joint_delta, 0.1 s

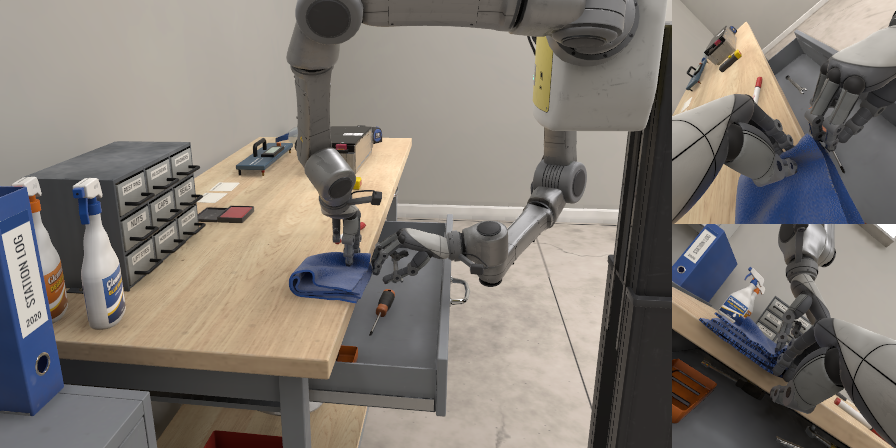R joints -8 10 -58 86 -97 -50 107, 425 35 156, 72 8 -69, 69 7 72, 14, tips 16 36 134, 26 66 135, 7 66 136, -11 44 71. L joints 94 28 -131 93 -147 -8 -126, 497 42 192, 0 0 -100, -2 100 0, 3, tips 16 -38 135, 26 -57 136, 7 -59 135, -11 -44 70. Torso joints 924. Camera 282 1288 688, 18 -93 -32, -98 -18 -3

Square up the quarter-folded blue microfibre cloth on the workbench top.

R500500500500500500500499t500500500i500499500m501500500r500500500 L499501500501500500500497t500499499i500500500m500499500r500500500
